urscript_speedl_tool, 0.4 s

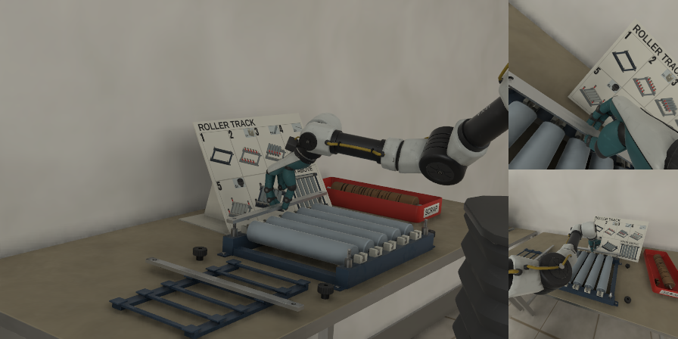R 85 444 1838, 0 100 0, -78 0 62, 14, tips 14 32 124, 23 61 126, 5 61 125, -10 43 56, -22 42 51. Base. Camera 532, 1 19 98, 100 -5 0

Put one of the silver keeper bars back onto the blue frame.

speedl(in_tool([-0.001, -0.001, 0.005, 0.01, 0.02, 0.00]), a=5)
rq_move(255)
set_thumb([0.000, 0.000, 0.000])
set_index([0.000, 0.000, 0.000])
set_middle([0.000, 0.000, 0.000])
set_ring([0.000, 0.000, 0.000])
set_little([0.000, 0.000, 0.000])
set_base([0.000, 0.000, 0.000])
